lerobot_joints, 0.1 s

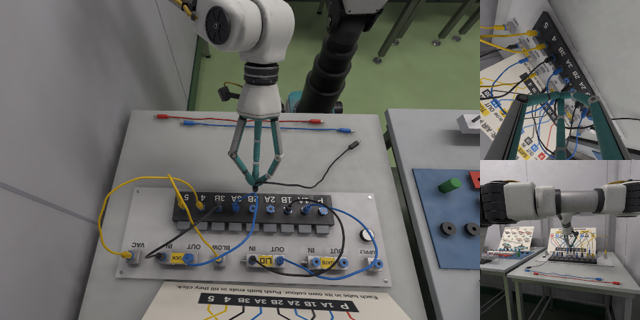R joints 96 81 -88 120 -115 68 111, 563 -349 140, 59 -5 -81, -31 91 -28, 0, tips 0 -6 200, 3 2 200, -4 5 201. Torso joints 314. Base. Camera 762 -381 654, -43 0 -90, 3 100 -1
{"j1.pos": 95.7, "j2.pos": 80.7, "j3.pos": -88.2, "j4.pos": 120.3, "j5.pos": -114.6, "j6.pos": 68.0, "j7.pos": 110.6, "grip.pos": 0, "thumb_x.pos": 0.0, "thumb_y.pos": -5.7, "thumb_z.pos": 200.2, "index_x.pos": 2.9, "index_y.pos": 2.3, "index_z.pos": 200.3, "middle_x.pos": -4.0, "middle_y.pos": 4.8, "middle_z.pos": 200.9, "t1.pos": 314.0, "forward.pos": 0.0, "left.pos": 0.0, "turn_left.pos": 0.0}

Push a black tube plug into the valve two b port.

{"j1.pos": 94.4, "j2.pos": 78.4, "j3.pos": -88.6, "j4.pos": 116.1, "j5.pos": -115.5, "j6.pos": 65.5, "j7.pos": 109.9, "grip.pos": 5, "thumb_x.pos": 0.0, "thumb_y.pos": 6.0, "thumb_z.pos": 195.8, "index_x.pos": -10.4, "index_y.pos": -6.4, "index_z.pos": 194.3, "middle_x.pos": 10.9, "middle_y.pos": -6.6, "middle_z.pos": 193.7, "t1.pos": 314.2, "forward.pos": 0.1, "left.pos": 0.0, "turn_left.pos": 0.0}
